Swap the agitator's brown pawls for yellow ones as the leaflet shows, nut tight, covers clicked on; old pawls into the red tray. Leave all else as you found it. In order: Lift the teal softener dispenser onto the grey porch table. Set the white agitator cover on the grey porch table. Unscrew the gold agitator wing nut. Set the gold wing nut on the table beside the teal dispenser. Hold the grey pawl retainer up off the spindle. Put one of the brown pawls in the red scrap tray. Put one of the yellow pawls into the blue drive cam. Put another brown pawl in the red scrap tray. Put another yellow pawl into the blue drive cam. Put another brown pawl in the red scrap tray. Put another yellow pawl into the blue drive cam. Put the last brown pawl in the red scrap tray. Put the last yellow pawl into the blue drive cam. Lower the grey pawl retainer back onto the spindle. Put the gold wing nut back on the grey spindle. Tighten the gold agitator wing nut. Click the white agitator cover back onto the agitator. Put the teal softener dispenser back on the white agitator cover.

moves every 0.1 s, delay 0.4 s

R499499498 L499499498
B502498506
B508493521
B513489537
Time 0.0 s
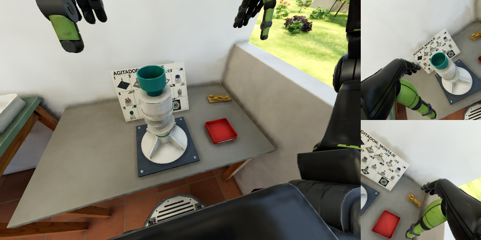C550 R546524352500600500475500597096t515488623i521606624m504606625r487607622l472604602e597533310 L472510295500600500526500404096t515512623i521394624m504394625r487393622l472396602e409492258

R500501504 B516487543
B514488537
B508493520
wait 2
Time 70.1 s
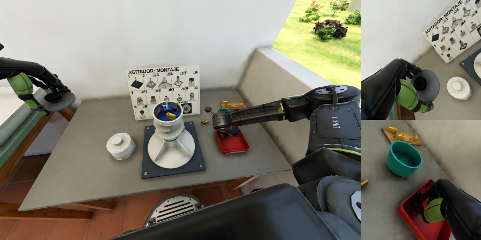C550 R561644343501600500587499549002t515535625i516559626m506544571r490541563l479540556e601557311 L411557315500600500509500400080t515497625i520401626m504403625r488406621l472405607e368535234

Rm500499501
Rr500499501
hold
R500497499
R500487499 Lt499478499m502511500
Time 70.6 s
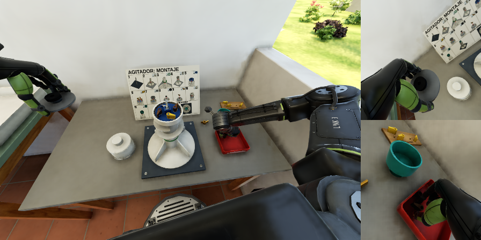C550 R561644343501600500587499549010t515529625i515564626m506544574r490541565l479539559e601557311 L411557315500600500509500400080t516497625i520401626m503403626r488406621l472405607e368535234

R501476501500499500500
R504468510500495500500
R506463521500491500500e512482489
R509464531500486500500e512482488
R511469539500483500500e510486489
R513477542501481500500
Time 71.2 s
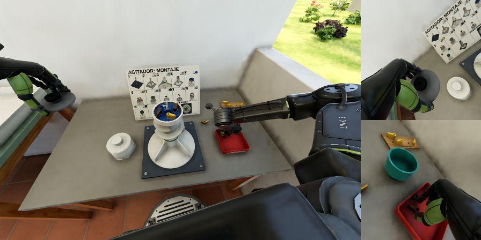C550 R561637344500600500586499551010t515529625i515564626m506543574r490540566l479539559e602555310 L411557315500600500509500400080t515497625i520401626m504403626r488406621l472405607e368535234

R513486543501481500500
R512495545501481500500
R511502546501481500500
R512509546500481500500e492500508
R512513546501481500500
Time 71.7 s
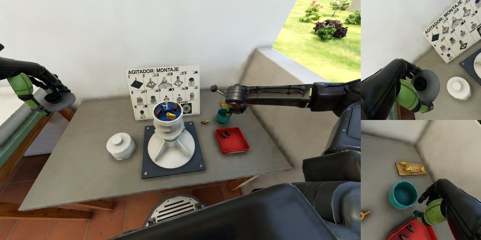C550 R567621364500600500568500574010t515529625i515564626m506543574r490540566l479539559e609547304 L411557315500600500509500400080t515497625i520401626m504403626r488406621l472405607e368535234

R512515547501480500500
R512516547501481500500
R512515546501482500500
R510515541501484500500
R507515527502489501500
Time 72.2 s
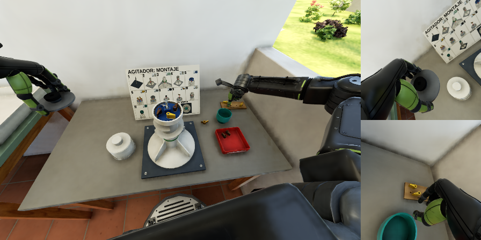C550 R573625390500600500537500593010t515529625i515564626m506543574r490540566l479540559e605548307 L411557315500600500509500400080t515497625i520401626m504403626r488406621l472405607e368535234

R504515513501494501500
R501510504501498500500
hold
hold
R500499499
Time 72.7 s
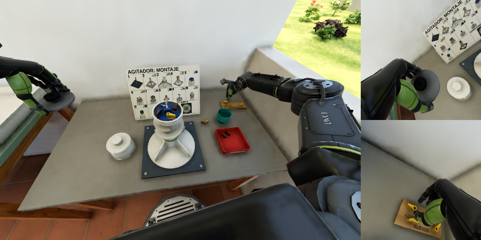C550 R579633411500600500509500600010t515529625i515564626m506543574r490540566l479540559e593557316 L411557315500600500509500400080t515497625i520401626m504403626r488406621l472405607e368535233

R500500500
R498506500500502500500
R497512500500503500500
R498515500
R499513500500501500500
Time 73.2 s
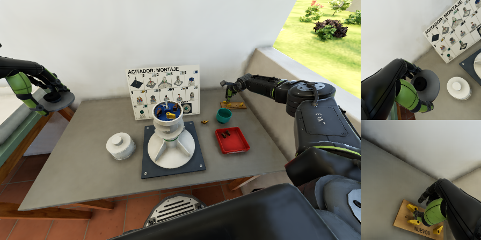C550 R579635412500600501509499600010t515529625i515564626m506543574r490540566l479540559e592559317 L411557315500600500509500400080t515497625i520401626m504403626r488406621l472405607e368535234

R500507499
hold
hold
hold
hold
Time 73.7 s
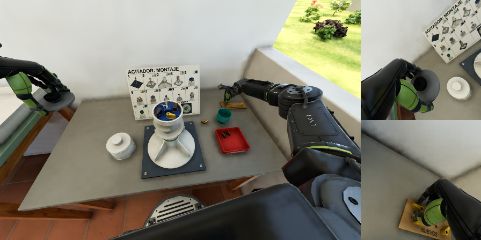C550 R578642412500600500512500599010t515529625i515564626m506543574r490540566l479540559e588563319 L411557315500600500509500400080t515497625i520401626m504403626r488406621l472405607e368535234

hold
R499499499
R498498499e497497502
hold
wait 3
Rt501506500i501494500
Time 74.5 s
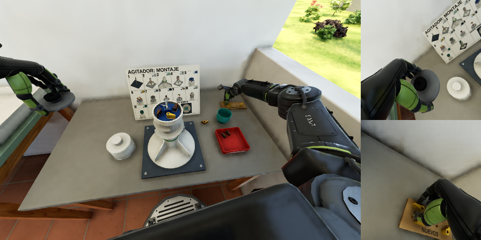C550 R578642412500600501512499599010t515529625i515564626m506543574r490540566l479540559e588563319 L411557315500600500509500400080t515497625i520401626m504403626r488406621l472405607e368535234

hold
Rt500506500i501494500 Li500506502
Rt500506500i501494500
Rt500505500i501494500
Ri500495500
Rt500503498i500496498m500500499r500500499l500500499
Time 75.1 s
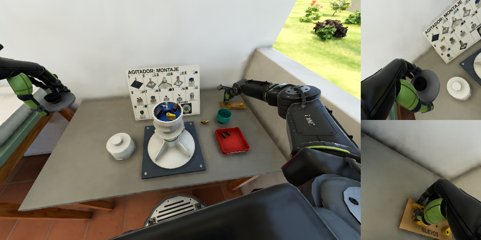C550 R578642412500600501512499599004t515533625i516560626m506543574r490540566l479540559e588563319 L411557315500600500509500400080t515497625i520401626m504403626r488406621l472405607e368535234

Rm500500498r500501498
R501494498m500500497l500500498
R501485498r500501498
R498477496
R491472491
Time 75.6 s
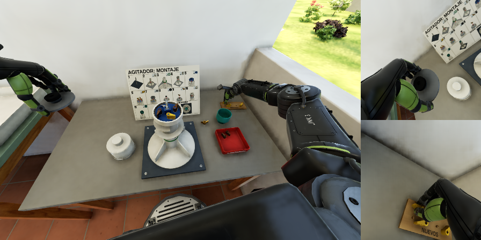C550 R578642412500600501512499599000t515536625i516556627m506543574r490540566l479540559e588563319 L411557315500600500509500400080t515497625i521401626m504403626r488406621l472405607e368535234

R482471485500501500500
R472473478500502500500
R467473473499502500500e510478493
R465472472499502500500e506479495
R464471471500502500500e504482496
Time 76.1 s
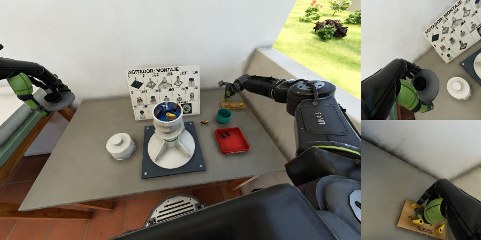C550 R576634410500600501512499599000t515536624i516556625m506543571r490541563l478540557e592557317 L411557315500600500509500400080t515497625i521400626m504403626r488406621l472405607e368535233

R465471470499503500500e503485496
R465471471e500486498 Li499508502
R465473471499502500500e495484501
R464474471499502500500
R464473471499502500500
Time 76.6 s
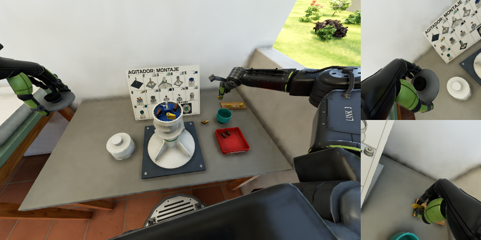C550 R559619397500600501516499599000t515536624i516556625m506543571r490541563l478540557e598545313 L411557315500600500509500400080t515497625i521400626m504403626r488406621l472405607e368535234

R464472471499502500500
R464471471499502500500
R463472471499502500500e480480507
R463473471499502500500e477479507
R463472471499502500500e475480507
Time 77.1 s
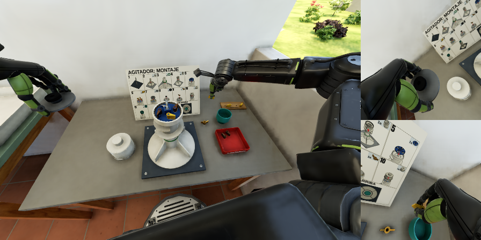C550 R540604381500600501520499598000t515536624i516556625m506543571r490541563l478540557e596537313 L411557315500600500509500400080t515497625i521401626m504403626r488406621l472405607e368535234

R464472470499502500500e474481506
R465472471500502500500e471480505
R465473471500502500500e469480503
R464472471499502500500e467479502
R465471472499502500500e465479500
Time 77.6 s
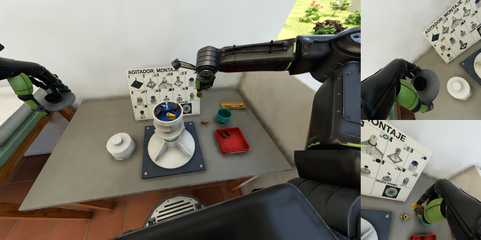C550 R519589366500600501524499597000t515536624i516556625m506543571r490541563l478540557e586527316 L411557315500600500509500400080t515497625i521401626m504403626r488406621l472405607e368535234

R465471472500502500500
R466472472500502500500
R469475473500502500500
R473479476500502501500
R481492483
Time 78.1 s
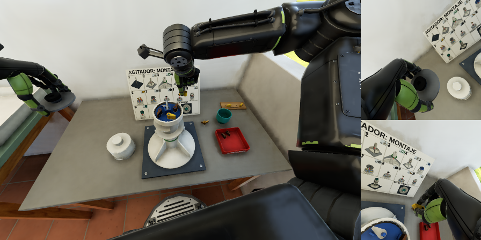C550 R499574350500600501528499596000t515536624i516556625m506543571r490541563l478540557e568516318 L411557315500600500509500400080t515497625i521401626m504403626r488406621l472405607e368535234

R492511492e488501500
R500521498499500500500
R502521500
R502514500
R501506499
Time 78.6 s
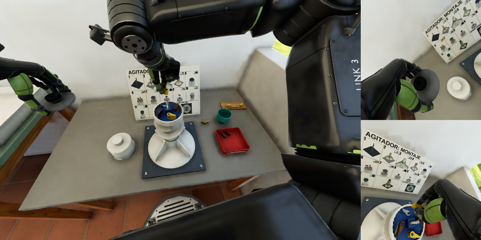C550 R483563337500600501532499595000t515536624i516556625m506543571r490541563l478540557e552508316 L411557315500600500509500400080t515497625i521401626m504403626r488406621l472405607e369535234

hold
hold
hold
hold
hold
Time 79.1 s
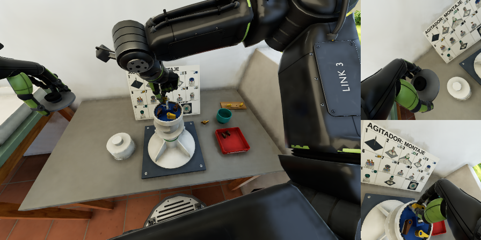C550 R483571336500600500532500595000t515536624i516556625m506543571r490541563l478540557e551511317 L411557315500600500509500400080t515497625i521401626m504403626r488406621l472405607e369535234

R502499500
hold
R502499500
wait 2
Rt502505499i501496499m500500499r500500499l500500499
R502500500500502500500t502510497i502491497m500500497r500500498l500500498
R502501501500503500500t502512497i502489496r500500497l501501498
R501502500500502500500m500500497l501501498 Lt501478500i498508502
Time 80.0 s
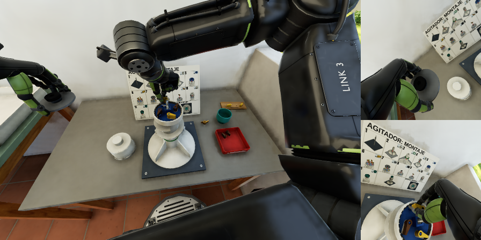C550 R483571337500600500532500595000t515536624i516556625m506543571r490541563l478540557e551511317 L411557315500600500509500400080t515497625i521401626m504403626r488406621l472405607e369535234

R501503499i501489496m500500497r499500497l501501498
R502504500m500500497l500500498
R502504500m500500497r500501497l500500498
R502504500
R501504499t501511496m500501498r500501498l500501498
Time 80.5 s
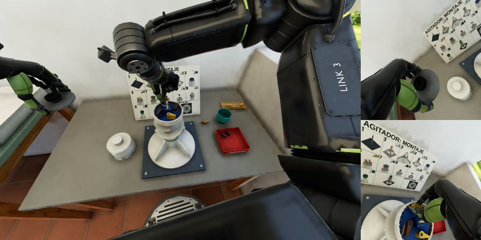C550 R483572337500600500534500594000t516537624i516555625m506543568r490541560l479540555e550512317 L411557315500600500509500400080t515497625i520401626m504403626r488406621l472405607e369535234

R501503499
R501503500
R501504500m500501499r500501499
R501504500
R501503500
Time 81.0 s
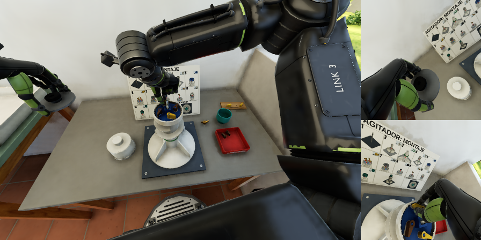C550 R483575337500600500534500594000t515537624i516556625m507544564r490542557l478541552e550513318 L411557315500600500509500400080t516497625i520401626m504403626r488406621l472405607e369535234

R502503500
R502502500
hold
R501501500
hold
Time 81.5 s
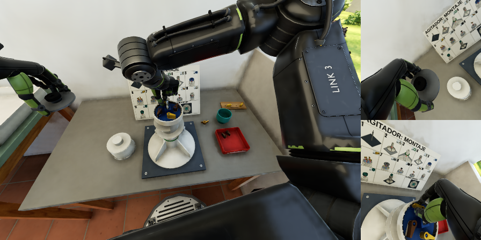C550 R483577337500600500534500594000t515537624i516555625m507546563r490543556l478542551e550514319 L411557315500600500509500400080t516497625i520401626m504403626r488406621l472405607e369535234

R501499500
Lt499478499i499509502
hold
hold
R501499499
hold
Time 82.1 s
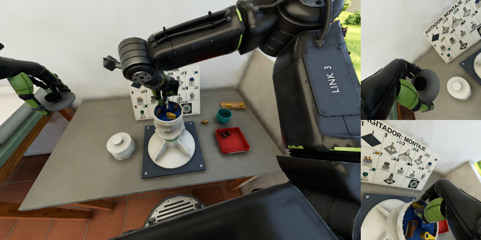C550 R483577338500600500534500594000t515537624i516555625m507546563r490543556l478541551e550514319 L411557315500600500509500400080t516497625i520401626m504403626r488406621l472405607e369535234

hold
hold
Rt501510497
R501500500t501505499i501495499
R501501500t500499500i500501500
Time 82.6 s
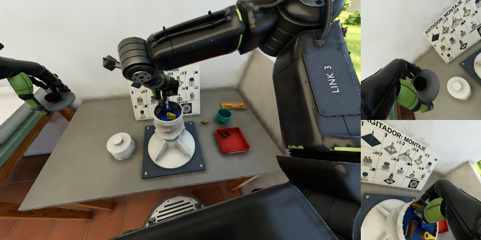C550 R483577337500600500534500594000t515537624i516555625m507546563r490543556l478541551e550514319 L411557315500600500509500400080t515497625i520401626m504403626r488406621l472405607e369535234

Rt500498500i500502500
Rt500496500i499504500
Rt500490500i499510499m500499503r500499502l500499501
R502501499t500489500r500499504l501497503
Rt500489500i499509500m500499507r500497505l501498505
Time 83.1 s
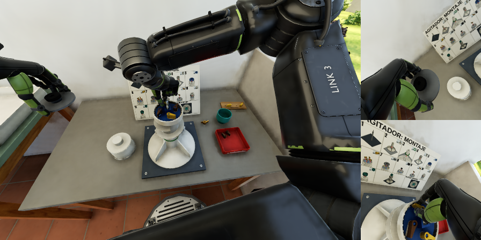C550 R483577337500600500534500594000t515536624i516556626m507545563r490543556l478541551e550514319 L411557315500600500509500400080t515497625i520401626m504403626r488406621l472405607e369535234

Rt500498500i499507501m500500505r500499506l500499503
Ri499507501m500501504l500500502
R501499501t500503500i499507501m500500502r500500504l500500502
R501493501i499507501m499500502
R501482501500499500500r500500502
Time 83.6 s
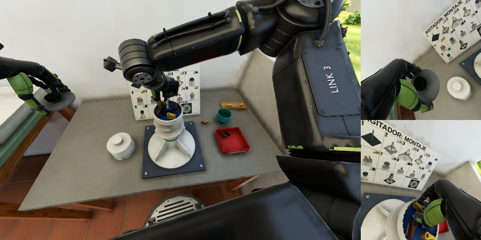C550 R483578337500600500534500594013t515525624i516563624m507544567r490541560l479539554e550514319 L411557315500600500509500400080t515497625i520401626m504403626r488406621l472405607e369535234

R500476499500494500500i500502501m500500502l500500502
R500477496500487500500i500497500
R500481495500483501500i500496500
R501485495500481501500i500496500m500499501l501500501
R501487496500481500500 Lt501478499i500509502m500511500
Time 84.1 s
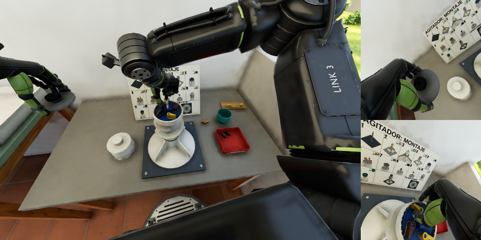C550 R483575338500600500534500594015t515527624i515570625m506544572r490540565l478539557e550513318 L411557315500600500509500400080t515497625i520401626m504403626r488406621l472405607e369535234

R500487496501481500500e516498497
R500488496501481500500m500500501e516499497
R500490496500481500500
R500491496499481501500
R500493495499482501500
